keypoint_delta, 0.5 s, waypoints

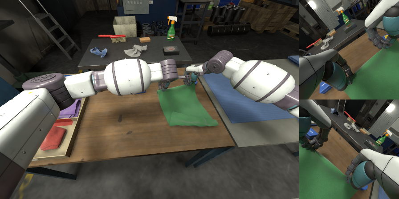R 263 518 570, 0 100 1, -43 0 90, 0, tips 23 54 151, 30 73 154, 6 69 153. L 88 519 517, -1 100 0, 9 0 -100, 0, tips 23 -52 151, 29 -74 154, 5 -72 153. Base. Head -6 50. Camera 1406, 0 77 64, 100 0 0

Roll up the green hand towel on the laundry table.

R496397497495500515495498515t502519492i498482493m500495498 L501397506498500520499498511t501481492i500516494m500506497 B500500500
